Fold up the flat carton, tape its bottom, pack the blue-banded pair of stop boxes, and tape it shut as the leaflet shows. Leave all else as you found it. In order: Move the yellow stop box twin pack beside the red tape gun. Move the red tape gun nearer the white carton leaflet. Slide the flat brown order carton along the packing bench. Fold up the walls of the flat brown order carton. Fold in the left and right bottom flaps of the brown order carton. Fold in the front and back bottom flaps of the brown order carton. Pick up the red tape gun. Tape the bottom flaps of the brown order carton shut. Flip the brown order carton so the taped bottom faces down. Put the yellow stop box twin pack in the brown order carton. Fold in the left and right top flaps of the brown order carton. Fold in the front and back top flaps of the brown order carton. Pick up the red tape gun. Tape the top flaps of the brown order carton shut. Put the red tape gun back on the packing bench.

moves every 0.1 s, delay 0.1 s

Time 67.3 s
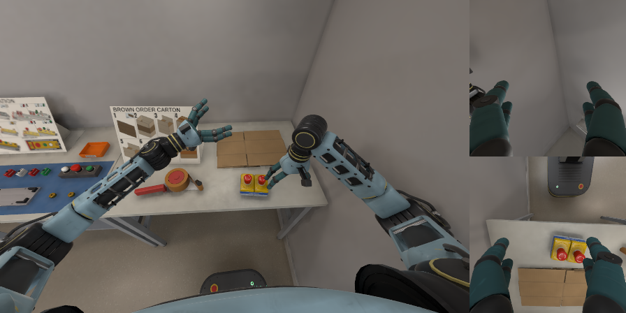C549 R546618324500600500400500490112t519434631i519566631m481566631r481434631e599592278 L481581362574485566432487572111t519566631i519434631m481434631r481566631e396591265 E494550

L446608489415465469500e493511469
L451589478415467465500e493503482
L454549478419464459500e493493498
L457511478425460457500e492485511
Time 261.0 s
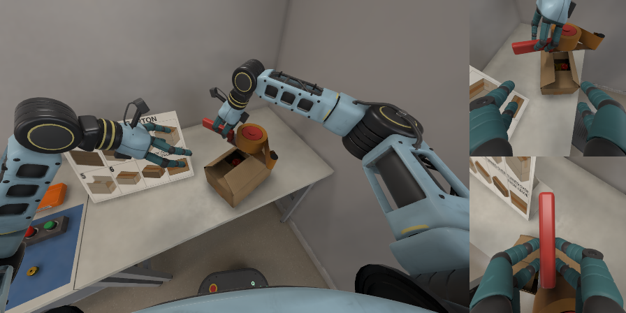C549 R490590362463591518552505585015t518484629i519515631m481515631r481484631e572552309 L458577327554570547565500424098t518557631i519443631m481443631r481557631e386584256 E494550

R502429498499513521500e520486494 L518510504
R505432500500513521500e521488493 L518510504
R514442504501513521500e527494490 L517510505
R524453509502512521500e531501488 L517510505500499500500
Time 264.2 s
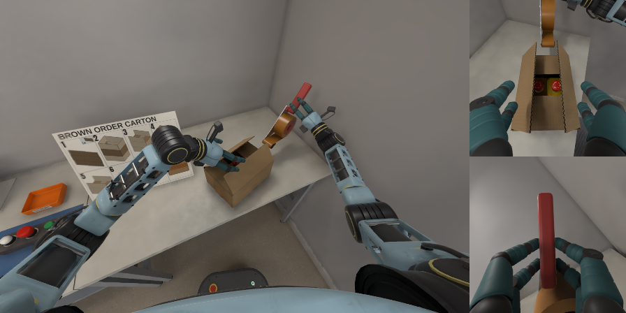C549 R568593405454475585557565550015t518484629i519515630m481516631r481485631e584600282 L494601339553571547567500425098t518557631i519443631m481443631r481557631e410597272 E494550

hold
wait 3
R497497498
hold
hold
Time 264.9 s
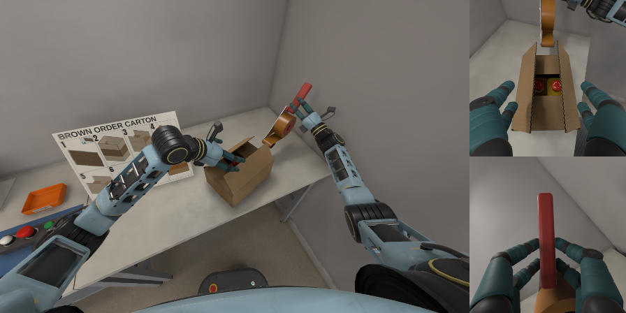C549 R568593404454474585556565550015t518484629i519515630m481516631r481485631e584600281 L494601339553571547567500425098t518557631i519443631m481443631r481557631e410597272 E494550

R498497498
hold
hold
R498505498499500502500 L495511497500499500500t500489500i500511500m500506500r500489500
R496512498498499503500 L492523496500498500500
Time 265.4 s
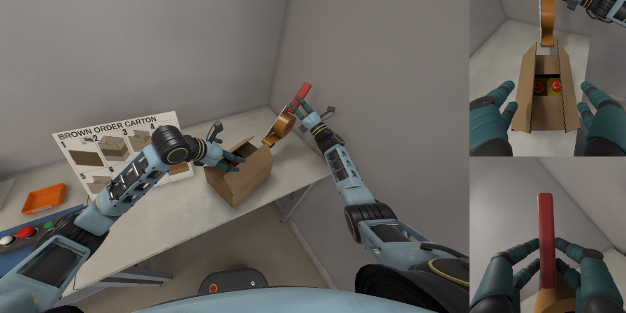C549 R567593404454474585556565550015t518484629i519515630m481516631r481485631e584601281 L494601339553571547567500425098t518557631i519443631m481443631r481557631e410597272 E494550

R495518498497499503500e486504504 L492534496t500496500i500505500r500495500
R494520498497499503500e485503505 L495537496t500497500i500504500m500506500r500496500
R494521498497500503500 L497535498500499500500t501500500i500501500m500502500r500499500
R494522499497500503500 L498532498t500493500i500510500m500510501r500489500
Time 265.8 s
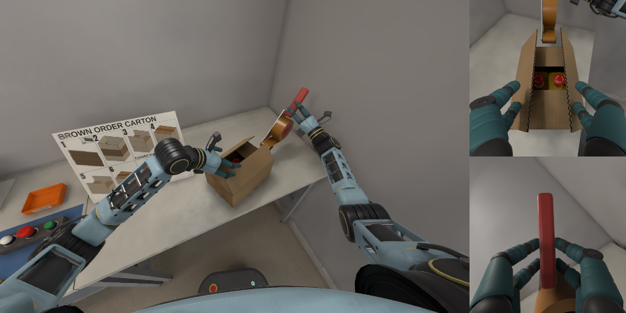C549 R566599404454475585554568549015t518484629i519515630m481516631r481485631e581602282 L492611338552571548568500427080t518548631i519451631m481450631r481549631e408600267 E494550

R494522499497500503500 L499528498t500493500i500510500
R495521499497499503500t501526488i499456464m499456466r499545462 L499526498t500495500m500508501r500490501
R495521499497499503500 L499525499t500503500i500496500m500499500r500503500
R494521499497499503500 L499524499r500507500
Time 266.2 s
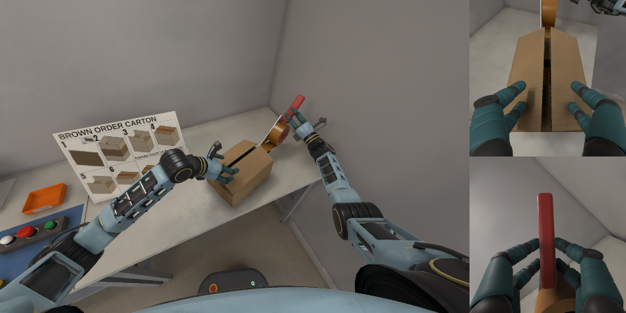C549 R565606405454476586551571548015t518484630i519515630m481516631r481485630e577602284 L492619338552571548568500427065t519542631i519460631m481457632r481540631e408602264 E494550

R492517496497500503500 L499520499m500495499r500509500
R490512494497500503500 Lm500495499r500509500
R491508494495500505500 Lm500494499r500510500
R492505496493500508500 Lm500493500r500511500
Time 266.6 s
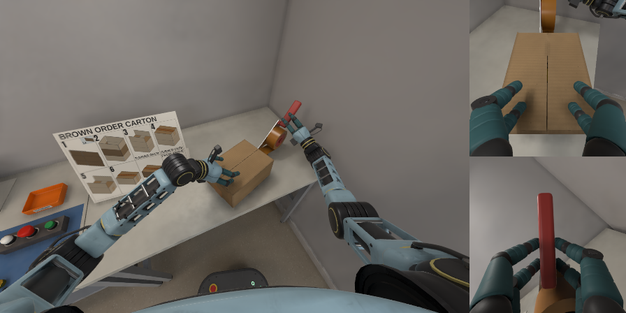C549 R563612404455477586549574546015t518484630i519515630m481516631r481485630e575603284 L492623339552570548568500427076t519546631i519454631m481457631r481541631e408603262 E494550

R493504499490500511500 Lm500493500r500512500
R493503501488500513500 Lm500492500r500513500
R493503501486499514500i499456464m499454465r499542465 Lm500491500r500514500
R494503501486499515500 Lr500515500
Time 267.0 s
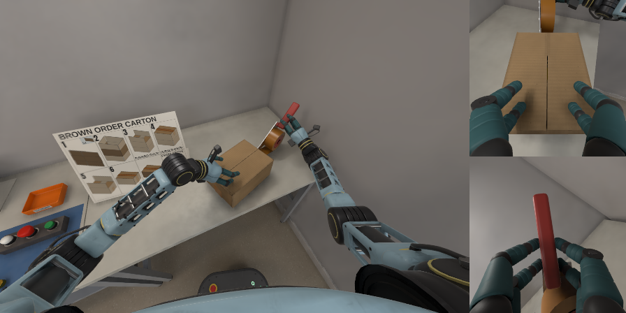C549 R561614404457480588541583538015t518484630i519515631m481519632r481488629e574604282 L491623339552570548568500427076t519546631i519454631m481457631r481541631e407603262 E494550

R494502500489499512500i499455463m499452463r499539468 Lm500490500r500516499
R495501499i499455462m499450462r499537469 Lm500490500r500517499
Ri499455462m499449461r499536470 Lm500490500r500518499
Ri499454462m499448461r499535471 Lm500489500
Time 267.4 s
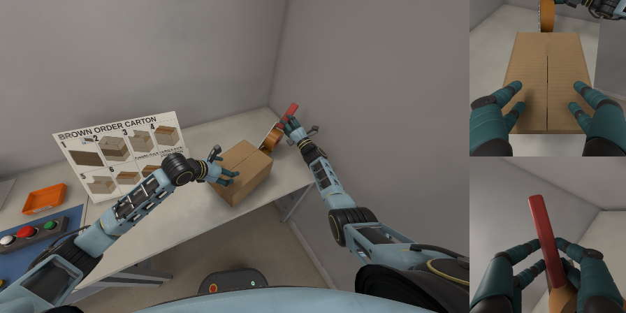C549 R561615404459484590534589531015t517484629i519516631m481523633r481492628e575605281 L491622338552571548568500427076t519546631i519454631m481455631r481542631e407603262 E494550

Lr500518498
Ri499454462m499448461r499535472 Lm500491499r500518498
hold
R496498497496499504500 Lr500514498
R495493498i499454462m499448461r499535473 Lr500510498
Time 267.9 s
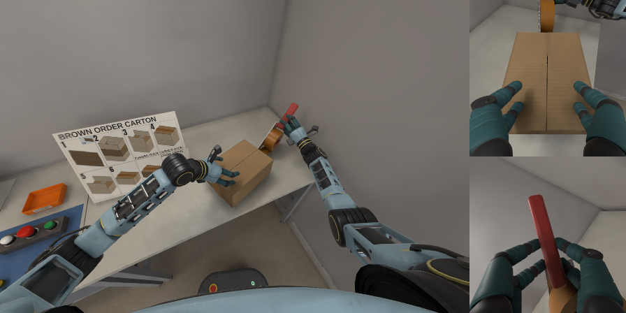C549 R560615404459484590534589531015t517484629i519516631m481523633r481492628e575605281 L491623338552571548568500427076t519546631i519454631m481452631r481551631e407603262 E494550

R495485497 Lr500509498
R496477497i499454461m499448460r499534473 Lm500493500r500507499
R496472498i499454461m499448460r499534474 Lr500505499
R495470497498499503500i499454461m499448460r499534474e520495495 Lm500494500r500503500
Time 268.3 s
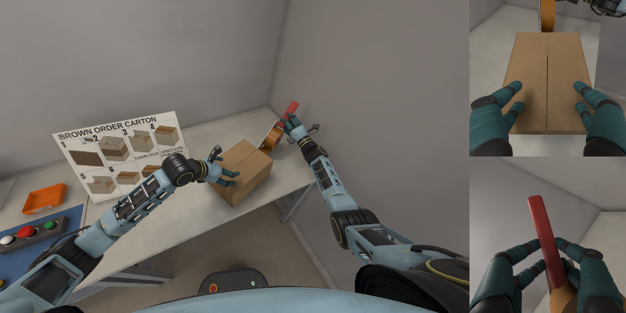C549 R560611404459484590533589531016t517484629i519516631m481523633r481492627e576605279 L491623338552571549568501427076t519546631i519454631m481452631r481553631e407603262 E494550

R494470495500499500500i499454461m499448460r499533475e518496495 Lr500502500
R492471492504499496500t502525489i499454461m499448460r499533475e514498494 Lr500501500
R490472489508499492500i499454461m499448460r499533475 Lm500495500r500500499
R489473487511499488500i499454461m499448460r499533476 Lr500499500
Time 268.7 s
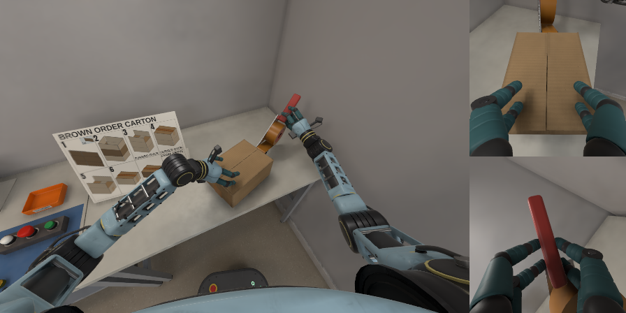C549 R560602404458483589536587533016t517484629i519516631m481523633r481492628e581605278 L491623338552570549568500427076t519546631i519454631m481452631r481553631e407603262 E494550

R489473486514499486500i499454461m499448460r498533476 Lm500496500r500498500
R488474486515499485500i499454460m499449460r498534475 Lm500497500r500496501
R488474487516499484500i499454460m499449460r498535474 Lr500495501
R488474487515500484500i499454460m499450460r498536473 Lm500498500r500494501
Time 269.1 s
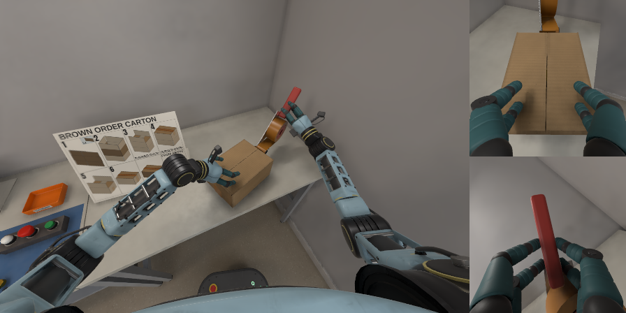C549 R557594400455477586549574546015t518484629i519516631m481521632r481490629e581606276 L491623339552570549568501427076t519546631i519454631m481451631r481552630e407603263 E494550

R488475486515500484500i499454460m499450460r498537473 Lr500493501
R486477485515500485500i499455461m499451459r498538471 L498508500499500500500m500499500r500492501
R483479483514500486500t501527487i499456462m499452460r498540470 Lr500491501
R480482482513500487500i499457463m499453461r498542468 Lm500501500r500490502
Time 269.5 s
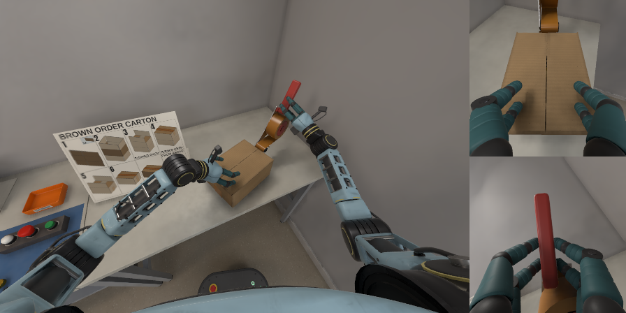C549 R553586395450472582561555557015t519483631i519514630m481517631r481486630e581607274 L492623339552570549568501427076t519546631i519454631m481451631r481552630e407603263 E494550

R479483481512500487500t501528486i499457464m499454462r498542468 Lr500490502
R478483481512499488500i499457464m499454462r498542468 Lr500488502
R478484480512499488500i499457464m499454462r498542468 Lm500502501
R478486480512499488500i499457464m499454462r498542468 Lm500503501r500486501
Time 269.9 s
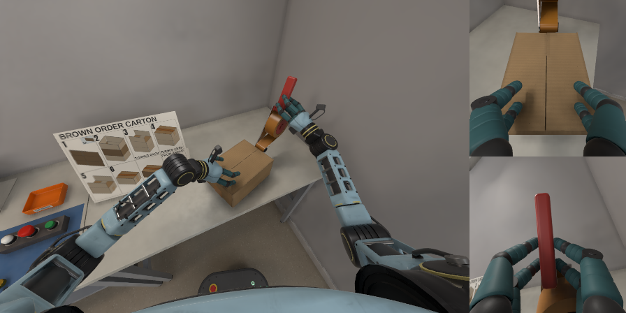C549 R546580389445468577569535564015t519482631i519513630m481516630r481486630e581609271 L492623339552570548568500427076t519546631i519454631m481451630r481551631e408603263 E494550

R477489479512500488500t500528486i499457464m499454462r499542468 Lm500504501r500486501
R476491479512500488500i499457464m499454462r499543468e500505491 Lr500485501
R475491479512500488500i499457464m499454462r499543468e500504491 Lm500505501r500484501
R475492479512499488500i499457464m499454462r499543468 Lm500506501r500483501
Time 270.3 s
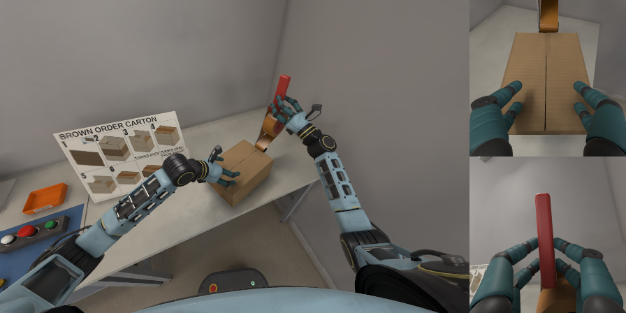C549 R540577383441466573572519567015t519482631i519513630m481516630r481485630e580611268 L492623339552570548568500427076t519546631i519454631m481450631r481551631e408603263 E494550

R475492478512499487500i499457464m499455462r499543467 Lm500507501r500483501
R475493478511499488500i499457464m499455462r499543467 Lm500507501r500482501
R476494478511500488500i499457464m499455462r499543467 Lm500508501r500482501
R476497478511500489500i499457464m499455462r499543467 Lr500482501
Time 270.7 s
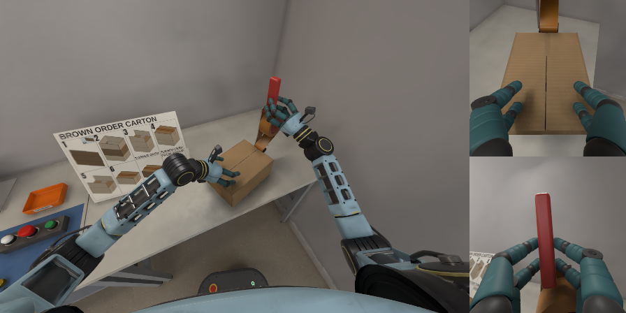C549 R533575376436466569573500568015t519482631i519513630m481516630r481485631e580612265 L492623339552570548568500427076t519546631i519454631m481451631r481549631e408603263 E494550

R475499478511500489500i499457464m499455462r499543467 Lm500509502r500482501
R475500478510499489500i499457464m499455462r499543467 Lr500481501
R475501478510499489500i499457464m499455462r499543467 Lm500510501r500481500
R474503477509499490500i499457464m499455463r499543467 Lm500510501
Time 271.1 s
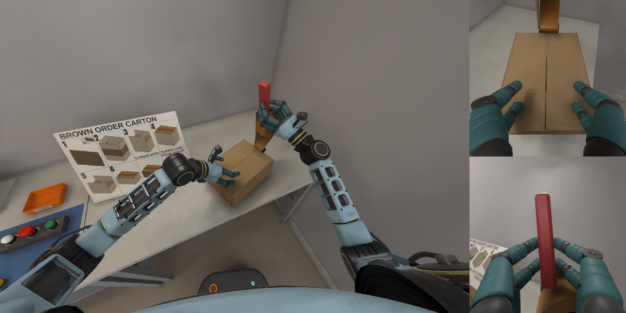C549 R525574369432466565572483567015t519482631i519513630m481516630r481485631e579613262 L492623339552570548568500427076t519546631i519454631m481451631r481547631e408603263 E494550

R473507475508500491500i499457464m499455463r499543467 Lm500511501
R470509473507500492500i499457464m499455463r499543467
R469511472507500493500t501529485i499457465m499455464r499543467 Lm500512501
R468511471505499495500i499458465m499455464r499542468 Lm500512500r500485500
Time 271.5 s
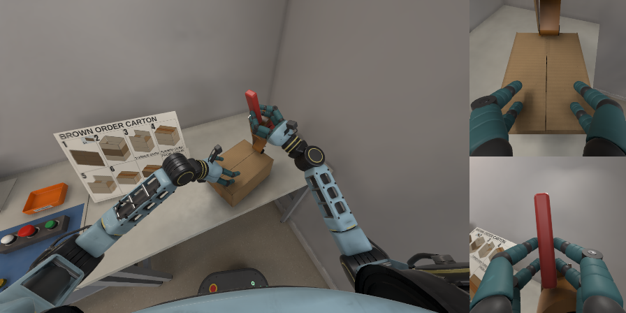C549 R517575361428468562570469565015t519482631i519513630m481516630r481486630e578615258 L492623339552570548568500427076t519546631i519454631m481451631r481545631e408603263 E494550

R468510471503499497500i499458465m499455464r499542468 Lm500513500
R467509470i499458465m499454463r499542468e496504481 Lr500486500
R467507470i499458465m499454463r499541469
R472506475499500501500i499458465m499454463r499541469 L495503503500501499500r500487501
